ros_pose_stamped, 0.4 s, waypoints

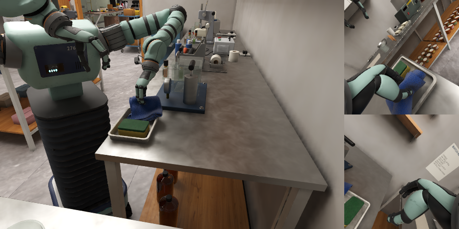R 504 16 256, 19 21 -96, 81 53 27, 52, tips 13 7 105, 18 72 105, 4 71 106. L 413 197 71, 0 0 -100, -61 79 0, 9, tips 19 -27 104, 17 -49 105, 3 -48 105. Camera 1082 -151 427, -71 52 -48, 58 82 3
right_pose: {position: {x: 0.5038, y: 0.0157, z: 0.2556}, orientation: {x: 0.467, y: 0.873, z: 0.137, w: 0.035}}
right_gripper: {position: 0.0522}
right_thumb: {thumb_x: 0.0127, thumb_y: 0.0067, thumb_z: 0.1048}
right_index: {index_x: 0.0178, index_y: 0.0719, index_z: 0.1054}
right_middle: {middle_x: 0.0035, middle_y: 0.0712, middle_z: 0.1056}
left_pose: {position: {x: 0.4131, y: 0.1970, z: 0.0713}, orientation: {x: -0.321, y: 0.947, z: -0.001, w: 0.001}}
left_gripper: {position: 0.0089}
left_thumb: {thumb_x: 0.0188, thumb_y: -0.0270, thumb_z: 0.1044}
left_index: {index_x: 0.0171, index_y: -0.0492, index_z: 0.1053}
left_middle: {middle_x: 0.0031, middle_y: -0.0479, middle_z: 0.1047}

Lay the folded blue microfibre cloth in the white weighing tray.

right_pose: {position: {x: 0.5044, y: 0.0148, z: 0.2555}, orientation: {x: 0.468, y: 0.873, z: 0.137, w: 0.035}}
right_gripper: {position: 0.0526}
right_thumb: {thumb_x: 0.0126, thumb_y: 0.0062, thumb_z: 0.1048}
right_index: {index_x: 0.0178, index_y: 0.0715, index_z: 0.1055}
right_middle: {middle_x: 0.0036, middle_y: 0.0706, middle_z: 0.1057}
left_pose: {position: {x: 0.4110, y: 0.2009, z: 0.0613}, orientation: {x: -0.258, y: 0.966, z: -0.002, w: 0.000}}
left_gripper: {position: 0.0007}
left_thumb: {thumb_x: 0.0142, thumb_y: -0.0387, thumb_z: 0.1006}
left_index: {index_x: 0.0171, index_y: -0.0415, index_z: 0.1026}
left_middle: {middle_x: 0.0034, middle_y: -0.0456, middle_z: 0.1037}
